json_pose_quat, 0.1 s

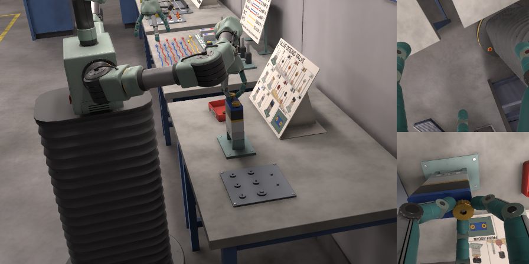R 487 -164 197, 0 0 -100, 67 75 0, 25, tips 0 -20 146, 18 10 146, -18 10 145. L 304 337 323, 0 0 -100, 0 -100 0, 142, tips 0 82 147, 71 -41 147, -71 -41 147. Base. Camera 21 -1684 864, 19 87 -45, 97 -25 -7
{"right": {"position": [0.487, -0.164, 0.197], "rotation": [0.000, -0.357, -0.934, -0.001], "gripper": 0.025, "thumb": [0.000, -0.020, 0.146], "index": [0.018, 0.010, 0.146], "middle": [-0.018, 0.010, 0.145]}, "left": {"position": [0.304, 0.337, 0.323], "rotation": [0.001, 1.000, 0.001, 0.000], "gripper": 0.142, "thumb": [0.000, 0.082, 0.147], "index": [0.071, -0.041, 0.147], "middle": [-0.071, -0.041, 0.147]}, "base": [0.000, 0.000, 0.000]}

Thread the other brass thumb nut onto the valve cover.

{"right": {"position": [0.489, -0.164, 0.196], "rotation": [0.001, -0.118, -0.993, 0.000], "gripper": 0.029, "thumb": [0.000, -0.022, 0.146], "index": [0.020, 0.011, 0.146], "middle": [-0.021, 0.012, 0.145]}, "left": {"position": [0.304, 0.336, 0.323], "rotation": [0.001, 1.000, 0.001, -0.001]}}
